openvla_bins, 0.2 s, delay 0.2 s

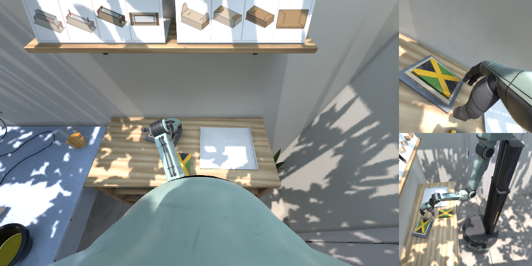R -159 7 935, 0 56 83, 25 -80 54, 78, tips 19 7 149, 31 105 150, 8 104 150, -13 49 79. Base. Head 0 56. Camera 891, 0 -56 -83

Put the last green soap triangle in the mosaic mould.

134 129 125 128 128 128 172 128 128 128 128 128 128 128 128 128 128 128 128 128 128 128 128 128
